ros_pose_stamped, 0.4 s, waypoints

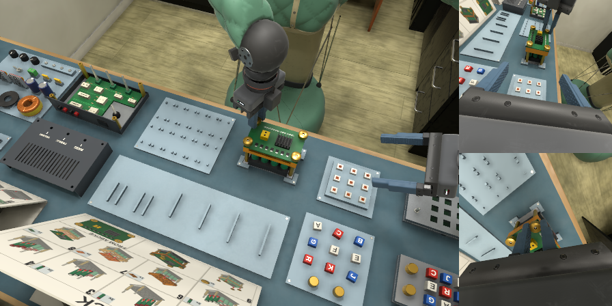R 693 101 95, 0 0 -100, -94 35 0, 20. L 727 373 137, 0 -91 -41, -100 0 0, 96. Base. Camera 1134 222 698, -47 -21 -86, -38 93 -1
right_pose: {position: {x: 0.6931, y: 0.1013, z: 0.0947}, orientation: {x: -0.570, y: 0.822, z: 0.002, w: 0.001}}
right_gripper: {position: 0.0195}
left_pose: {position: {x: 0.7272, y: 0.3735, z: 0.1367}, orientation: {x: 0.593, y: -0.593, z: 0.387, w: 0.384}}
left_gripper: {position: 0.0964}
base: {forward: 0.0000, left: 0.0000, turn_left: 0.000}

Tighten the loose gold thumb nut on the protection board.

right_pose: {position: {x: 0.6929, y: 0.1008, z: 0.0957}, orientation: {x: -0.565, y: 0.825, z: 0.000, w: 0.000}}
right_gripper: {position: 0.0335}
left_pose: {position: {x: 0.7273, y: 0.3733, z: 0.1367}, orientation: {x: 0.595, y: -0.594, z: 0.383, w: 0.382}}
base: {forward: 0.0000, left: 0.0001, turn_left: 0.001}
